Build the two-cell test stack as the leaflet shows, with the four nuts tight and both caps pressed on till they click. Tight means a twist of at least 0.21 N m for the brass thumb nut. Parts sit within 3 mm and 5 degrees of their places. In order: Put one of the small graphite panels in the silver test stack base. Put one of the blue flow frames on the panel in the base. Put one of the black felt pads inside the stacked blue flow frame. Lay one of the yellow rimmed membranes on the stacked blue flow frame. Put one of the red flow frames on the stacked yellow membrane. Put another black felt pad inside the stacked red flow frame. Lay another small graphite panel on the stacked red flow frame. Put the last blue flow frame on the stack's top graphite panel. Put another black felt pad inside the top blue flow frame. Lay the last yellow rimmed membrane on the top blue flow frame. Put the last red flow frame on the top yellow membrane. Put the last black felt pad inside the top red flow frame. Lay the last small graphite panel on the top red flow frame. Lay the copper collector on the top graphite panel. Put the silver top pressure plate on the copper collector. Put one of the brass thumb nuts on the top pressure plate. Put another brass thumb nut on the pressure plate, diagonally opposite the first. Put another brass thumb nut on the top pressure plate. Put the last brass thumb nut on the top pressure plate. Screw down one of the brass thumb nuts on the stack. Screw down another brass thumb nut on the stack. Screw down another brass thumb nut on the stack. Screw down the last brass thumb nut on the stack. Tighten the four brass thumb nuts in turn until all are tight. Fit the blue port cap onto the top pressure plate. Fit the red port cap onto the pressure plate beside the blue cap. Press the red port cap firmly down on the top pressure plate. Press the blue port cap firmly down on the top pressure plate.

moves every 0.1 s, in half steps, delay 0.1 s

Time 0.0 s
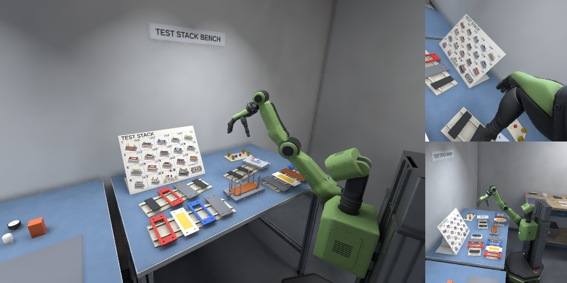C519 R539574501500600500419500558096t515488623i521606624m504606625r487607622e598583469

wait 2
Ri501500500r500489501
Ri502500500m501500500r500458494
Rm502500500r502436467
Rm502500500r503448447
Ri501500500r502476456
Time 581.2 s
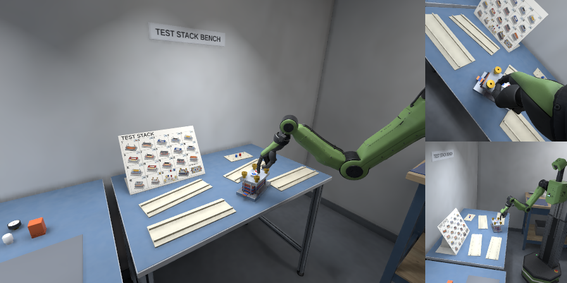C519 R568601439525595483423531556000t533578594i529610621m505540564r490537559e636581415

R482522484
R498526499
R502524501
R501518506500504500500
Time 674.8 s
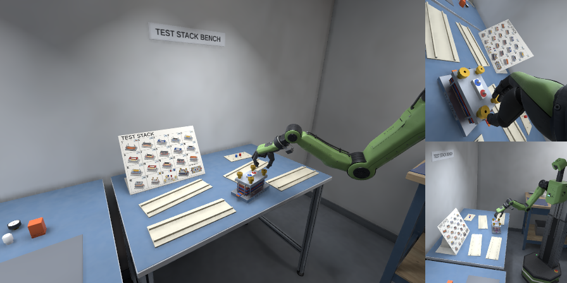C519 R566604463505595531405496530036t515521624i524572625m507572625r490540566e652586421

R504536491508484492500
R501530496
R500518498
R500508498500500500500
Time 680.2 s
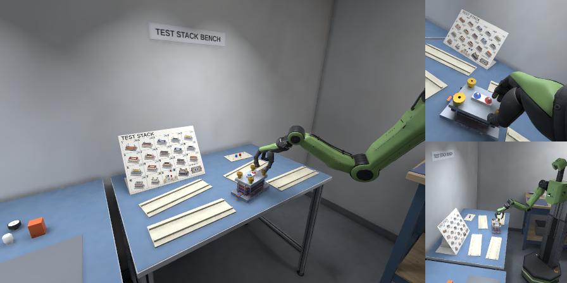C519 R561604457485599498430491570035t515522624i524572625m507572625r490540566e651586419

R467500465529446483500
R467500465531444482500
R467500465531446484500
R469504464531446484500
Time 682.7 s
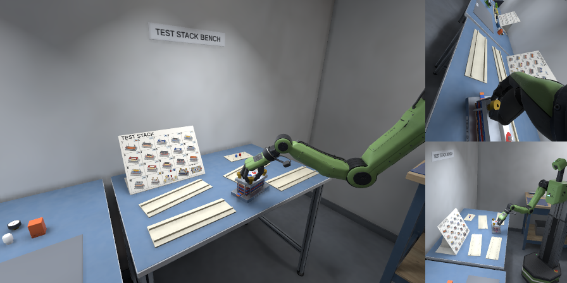C519 R547612443501596527400500505019t513530624i523562624m506564624r490540561e637584408

R498496509472540504500t506533486i498486495m499484493
R500496508473540506500t507536483i497484494m499482492r500501497
R500496508475540508500
R500496510476540510500t508538483i497483494m500480492r500501498
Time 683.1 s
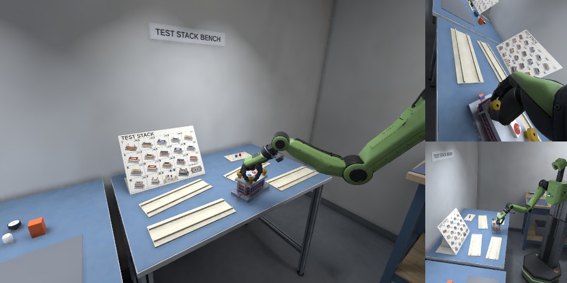C519 R547611443502600506406500533018t512530623i523561625m505564624r490541558e636583410

R502496510476542512500t508538482r500501498
R504498509477542514500
R506498509477540514500
R506500509477540518500t509539482i497484493r500502499
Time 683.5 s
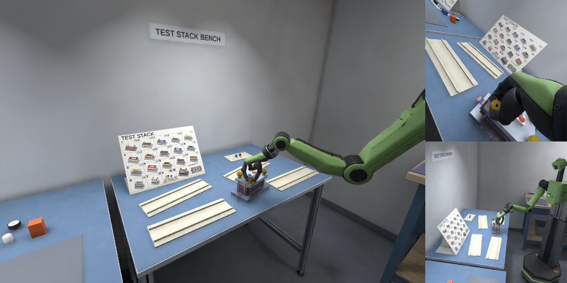C519 R547611443492599490419500559017t512530624i524560625m507564624r490542556e638584412

R508500508478538520500
R508500506481532517500
R506500507486522511500t511538482m498479491
R505500505494512508500
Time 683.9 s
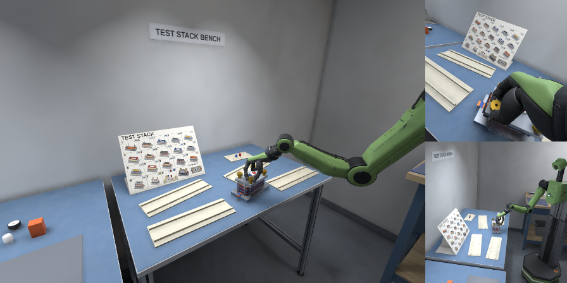C519 R547611443477595480435500576017t511530624i524560625m506564625r490544555e642586412

R505500505
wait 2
Rt507530488i497486494m502486494
Rt502511497i499495498m501495498
Rt500499500i500501500m500501500
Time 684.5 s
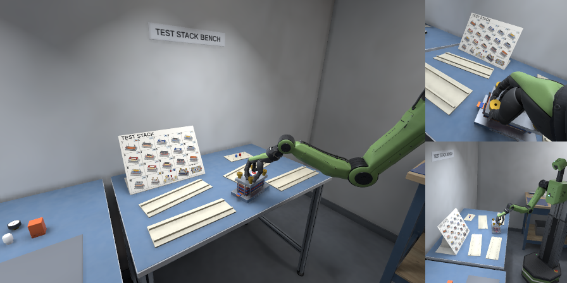C519 R548611444475595480436499577017t514529624i525561625m504562624r490544555e643586412

Rt500498500i499502500m499502500
Rt500497500i499503500m499503500
Rt500497500i499504500m499504500
Rt500493500i500509500m501508501r500498504
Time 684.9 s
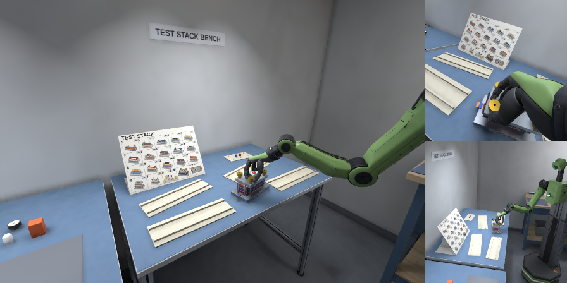C519 R548611444475595480436499577025t514525624i524565625m503566624r490544555e643586412

Rt501494500i499509500m503506501r500499505
R500502498t501497500i499505500r500497508
Rr500498507
R500500498i500499500m501501500r500499505
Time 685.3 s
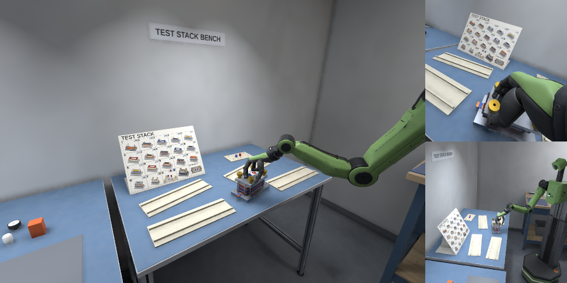C519 R548611444475595480436499577036t515521624i523573625m505571625r490540563e643586412

R500496500r500500503
R500492500t500501500
R500480500
R499468502503498497500
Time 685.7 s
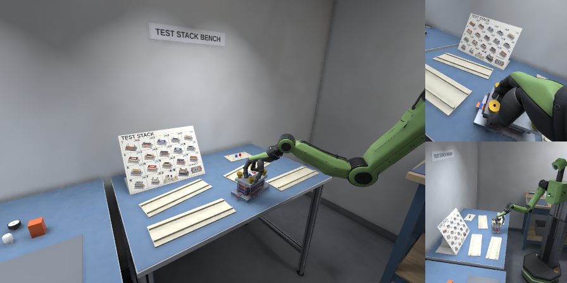C519 R548609444475595480436499577036t515521624i524572625m506572625r490540566e643586412

R490468509517478492500
R478476513532458486500
R473486515541448482500
R473494517543446482500
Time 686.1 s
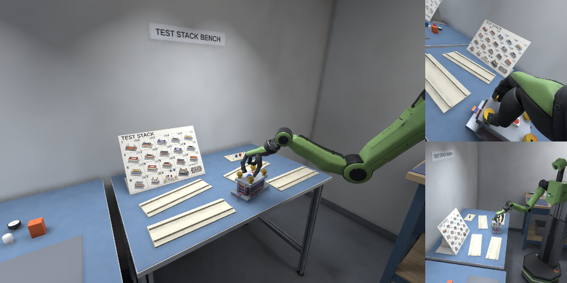C519 R544604447487599495418492557035t515522624i524572625m506572625r490540566e637582414

R473498517543446482500
R475500516543446482500
R475502516543446482500
R477508516541448482500
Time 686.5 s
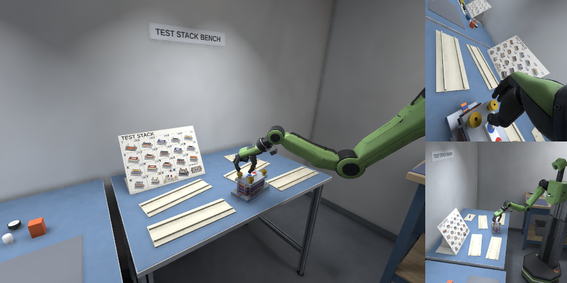C519 R539604452497597524402493517035t515522624i524572625m506572625r490540566e631578415

R482520512534458486500
R488532509522472491500
R495532503511486495500
R498526500504494499500
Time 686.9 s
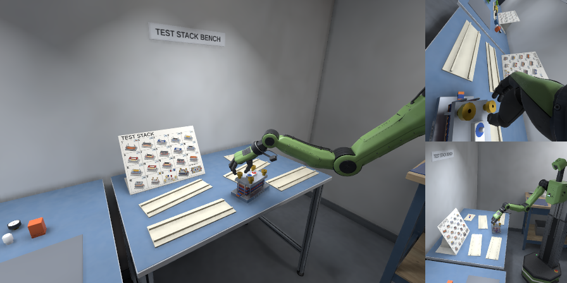C519 R536609455497591541400500494035t515522624i524572625m506572625r490540566e629576414

hold
hold
hold
R500502498t501508500i500491500m500491500
R500502498498502500500t501511500i500488500m500488500
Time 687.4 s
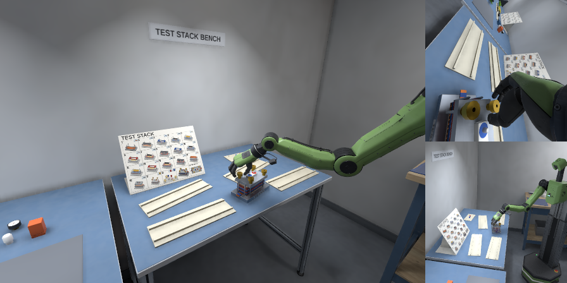C519 R536611455497591541400500493032t514523624i524570626m506571626r490540566e629577414

R500502500t501511500i500487500m500488500
Rt500499500i500494500m500497500
R500500500498502500500t502514495i499493497m500493496r500500499
Rt503529489i497487494m500487493r500500497
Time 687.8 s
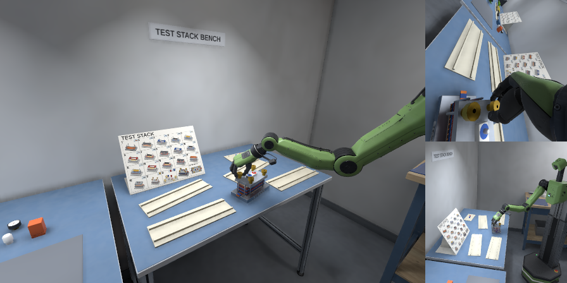C519 R536611455497592540400499495021t515527625i524562626m506563626r490540566e629576414

R500500502494506499500t505541481i496481491m499481490
R499498502488514501500m499482491r500500497
R499496502480524501500i497480492m499481491r500500497
R497494507474532502500t508538482
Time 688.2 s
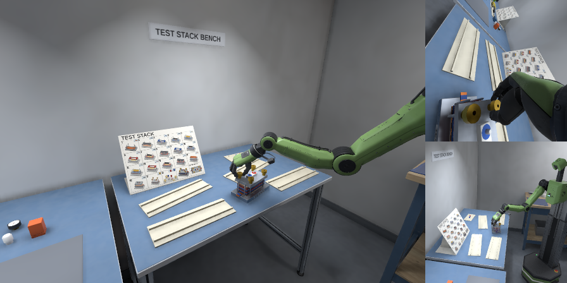C519 R536612455501595532400500505018t512529624i524562625m506563625r490541562e627575415

R497496507472538504500r500500497
R499496506473540506500
R500496508473540508500t511540481i496483493r500501497
R502496508475540508500
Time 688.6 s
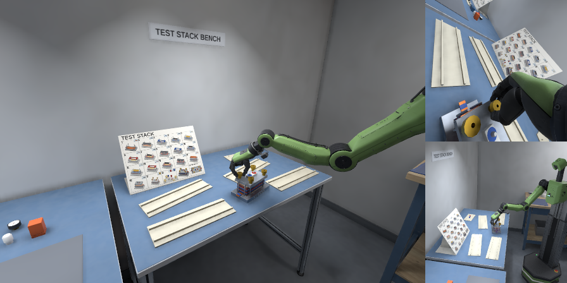C519 R536612455503599511406499533017t510529624i525559625m507563625r490541559e626573417

R502498510476540510500t513540481r500501498
R505498511477540514500
R507498511477540516500i496486494m497479490r500501498
R506500509477540516500
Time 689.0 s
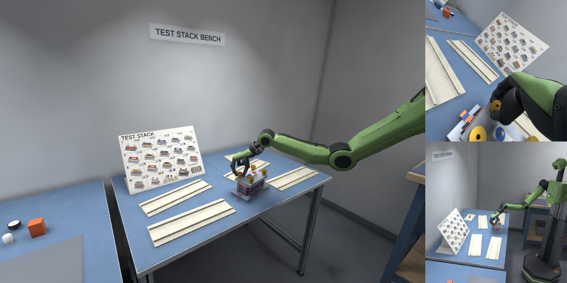C519 R536611455494600493419499559016t510530624i524558625m507564625r490542557e627573419

R508500508478540520500t514539481r500501499
R511500510480538521500
R510500508483530516500m503481491
R510500508487522513500t508538482i498484493m503481492
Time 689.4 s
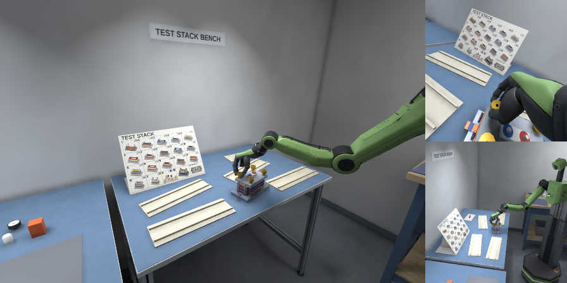C519 R536611455477596482437500578016t516530624i523559625m502563624r490543556e631577418

R508500506494514508500
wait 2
Rt505529488i497488495m501485494
Rt502511497i499496498m501495498
Rt500499500i500501500m500501500
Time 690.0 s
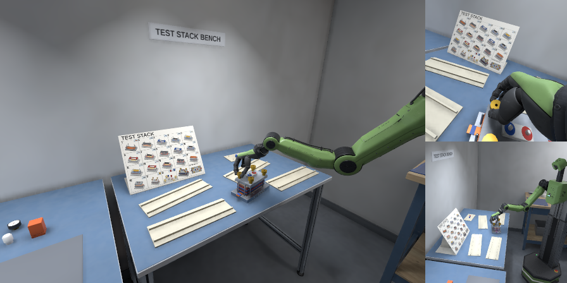C519 R536611456473594481441500581017t516529624i525559625m505563624r490543556e632577418

R505500503t500498500i500502500m499502500
Rt500498500i500503500m499503500
Rt500497499i500504500m499504500
Rt499493500i500511500m501508501r500498504
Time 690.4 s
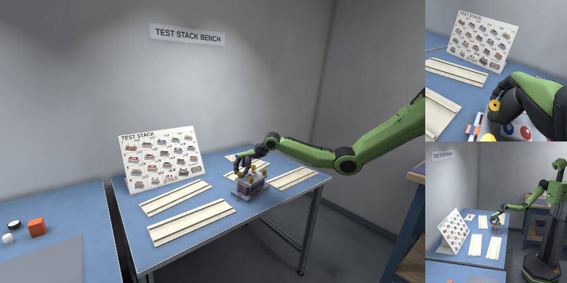C519 R537611456473594481442500581025t516526624i525563625m504567625r490543556e633577419

R500500498i499511500m502505501r500497506
Rt499497500i498507500r500497507
R500500498500500500500i499501500r500499506
Rm501500500r500500504
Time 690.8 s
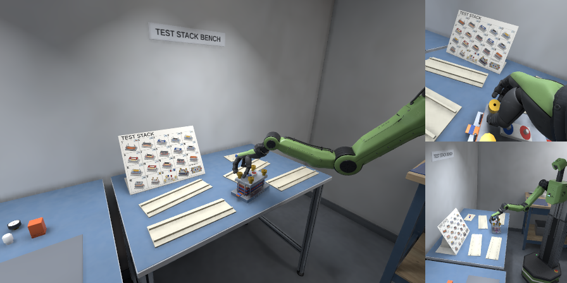C519 R537611456473594481442500581037t515521624i524573625m506572625r490540563e633577419

R500498498i500499500r500501503
R500494500
R500482500
R503474503503498497500
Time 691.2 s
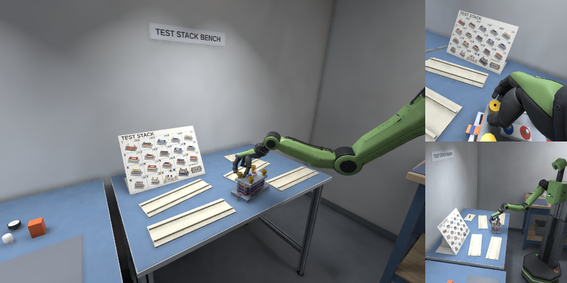C519 R537610456473594481442500581036t515521624i524572625m506572625r490540566e632577419

R513470513516484490500
R528472524529470483500
R536480531538460477500
R539492534539458474500
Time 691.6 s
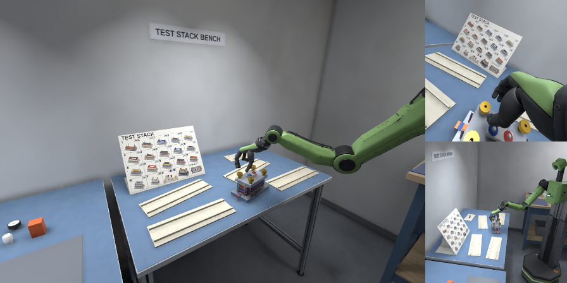C519 R542604461486599495427493568036t515521624i524572625m506572625r490541566e634577422

R539500534539458474500
R538504532539458474500
R540504532539458472500
R538506530537460473500
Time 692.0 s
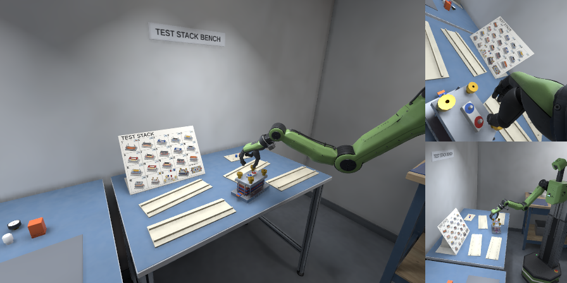C519 R551605469503597522408494539036t515521624i524572625m506572625r490541566e638578424

R530520524528468479500
R518534514516480488500
R508532508507492494500
R503524503
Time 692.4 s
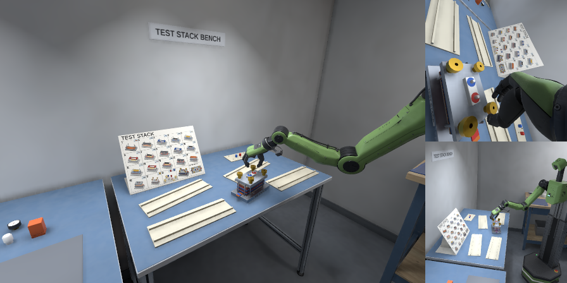C519 R556610474508593537403500523036t515521624i524572625m506572625r490541566e642580425

R500512500
hold
R500500498
hold
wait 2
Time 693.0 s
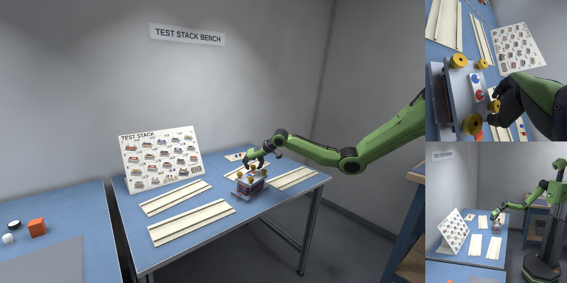C519 R556612474508593537403500523036t515521624i524572625m506572625r490541566e642580425

R498498500t500507501i500492500m500491500
R499496502t500511501i500488500m500488500
Rt500511500i500488500m500487500
Rt500503500i500495500m500494500
R500500500498502500500t500509498i499497499m500496498
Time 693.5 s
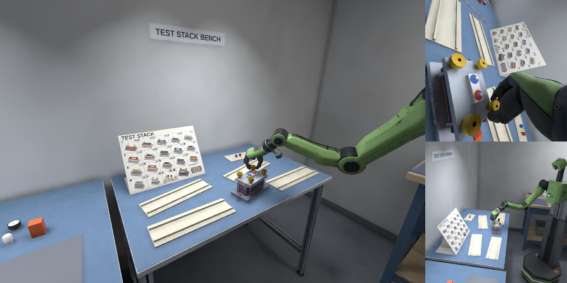C519 R556611474508593537403499523022t515526625i524563626m507562627r490541566e642580425

Rt502525491i498490496m499489494r500500498
R500500502494508501500t504539483i497483493m499483490r500500497
R500498502490514502500t505541480i497481492m499481489
R499496502483524506500t505541481i496480492m499480490r500500497
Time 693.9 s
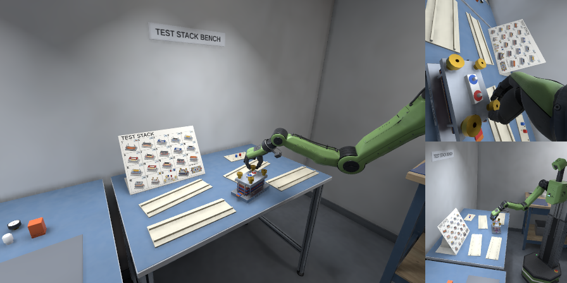C519 R556611474509594532404500529018t515529624i525562625m508562625r490541563e641579426

R499496504478534509500t505540481r500500497
R499496504476540512500t506540481
R501496504476540512500t507541480r500500497
R501498504478540513500
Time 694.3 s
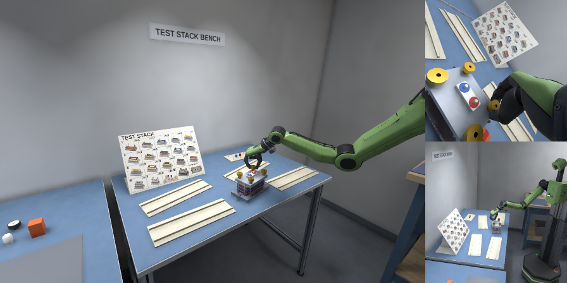C519 R556611475508599513416500554018t513528625i523561625m511562625r490541560e639577428

R501498504479540515500
R502498501480540519500t509541480m494479490r500501498
R502498501482540521500
R502498501483540523500
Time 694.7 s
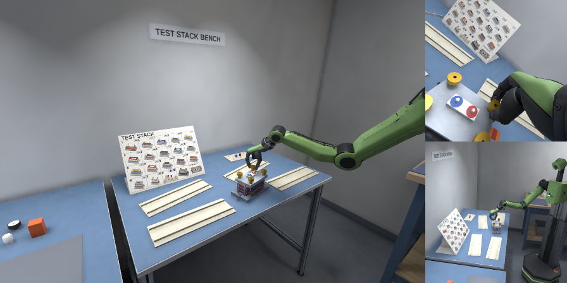C519 R556611475496600497435500576018t513528625i523561625m511561625r490541558e641578429

R504498499483538525500r500501498
R504498499486536526500
R504500499486534528500
R502500500488528526500
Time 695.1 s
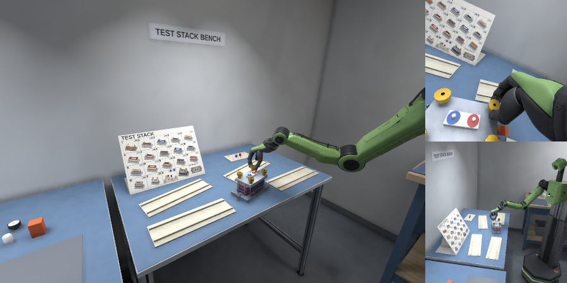C519 R557611475476597490458500591018t514528625i523562625m510561625r490542556e646580429

R501500498492520518500t510541480r500501500
R500498498496510511500
hold
hold
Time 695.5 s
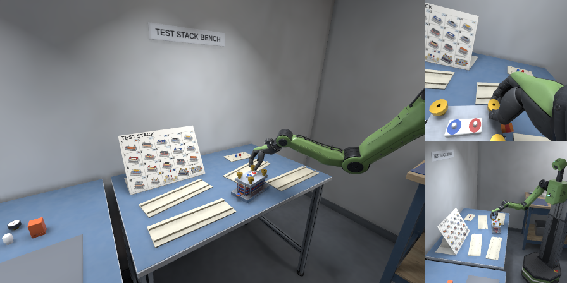C519 R557611475467594488467500594018t515528625i523562626m510561624r490543556e649582428

R495498497t507532487i498485494m495483492
Rt502512497i500495498m498494498
Rt500499500i500501500m501501500
Rt500498500i500502500m503503500
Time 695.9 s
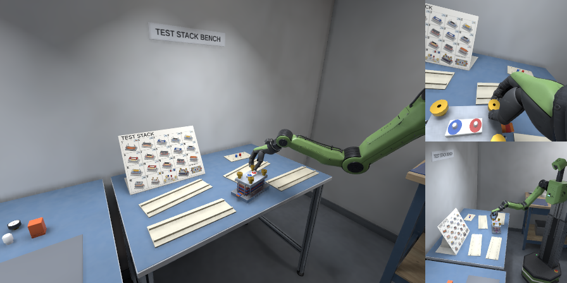C519 R557611475467594488467500594020t514527625i523563626m508561624r490543556e649582428

Rt500497500i499503500m502503500
Rt501497499i500504500m502504500
Rt501493500i500508500m500510501r500498504
Rt501496500m499510501r500499505
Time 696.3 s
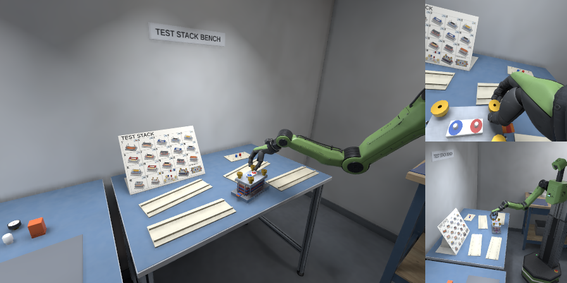C519 R557611475466593488467500594030t515523624i523568626m510567625r490543556e649582428

Rt500498500i500504500m497506501r500499505
Rt500501500m498501500r500499506
Rm498499500
R500498500t500501500r500499504
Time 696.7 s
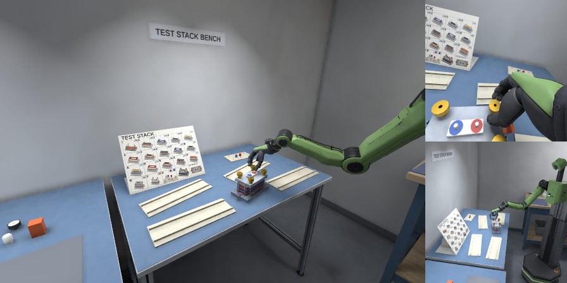C519 R557611475466593488467500594037t515521625i523572626m507573625r490541564e649582428

R500494500
R500482500
R501472498503498495500
R506470490511482487500
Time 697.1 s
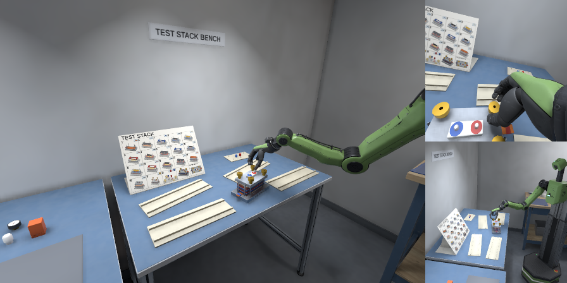C519 R557608475468594489466499594036t515521624i523572626m507572625r490541566e648581429

R510474481522464478500
R512482474527454475500
R512492473529450475500
R514498472529450475500
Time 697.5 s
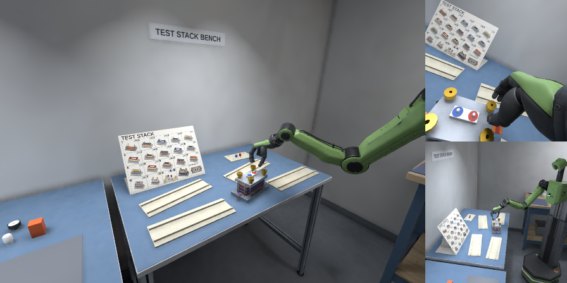C519 R560604471486599500438491578036t515521624i523572626m507572625r490541566e648582428

R514500472529450475500
R514502472529450475500
R516504472529448475500
R516502472529448475500
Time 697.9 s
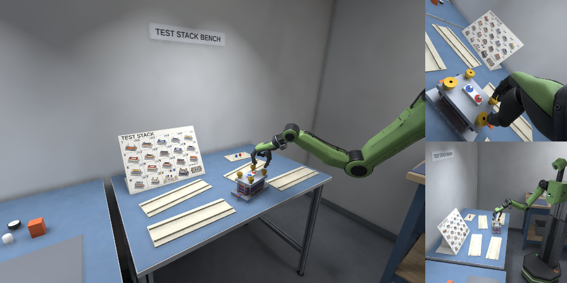C519 R564604466501598520412491547036t515521624i523572626m507572625r490541566e650584424

R516506472527452475500
R511520479520464481500
R507534488512478489500
R503534495505490495500
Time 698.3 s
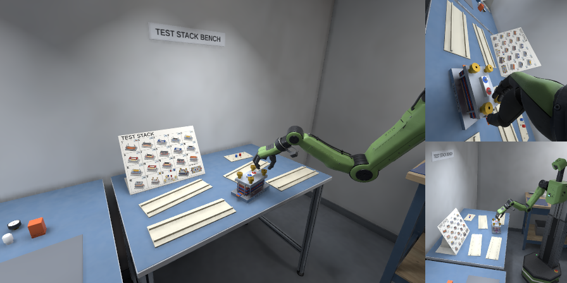C519 R567608462507593536402499520036t515521624i523572626m507572625r490541566e653587420

R500526498
R500514498
R500504498500500500500
Ri501501500
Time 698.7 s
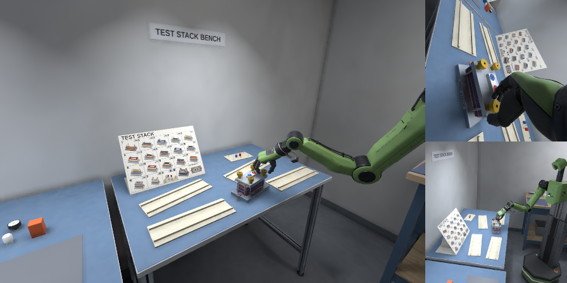C519 R567611462507593537402500519036t515521624i523571626m507572625r490541566e654588419

hold
R500500500
hold
Rt500509500i500492500m500492500
Rt500512500i500488500m500488500
R500502500498502499500t500512500i500487500m500488500
Rt500503499i499499499m499500499
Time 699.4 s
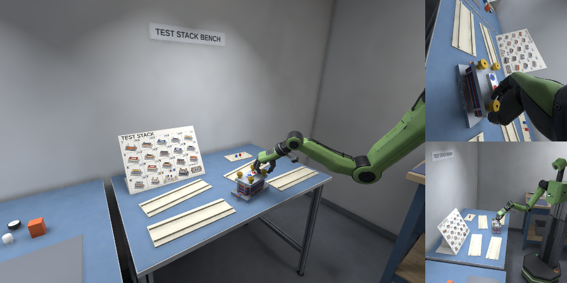C519 R567611462507593536402500519022t515527625i524563626m507564626r490541566e653587419

Rt502518493i498494496m499495496r500500498
R500502500t504533486i497487494m499488493r500500497
R500500500496504501500t505538482i497482493m499484492
R498498500493510504500r500500497
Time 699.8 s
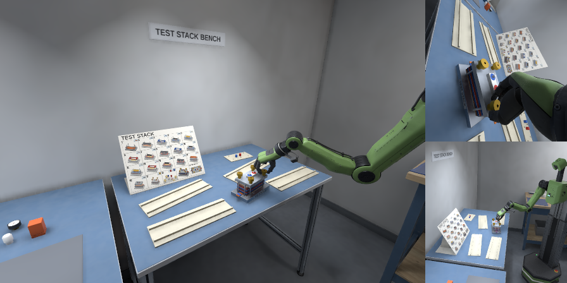C519 R568612462508593535402501520019t515529624i524563625m506564624r490541563e653587419

R497496503487520505500t505537483i497480493m499482493r500500497
R497496507481530507500m500482492
R498496509478538509500r500500497
R500496508476540512500i498482493
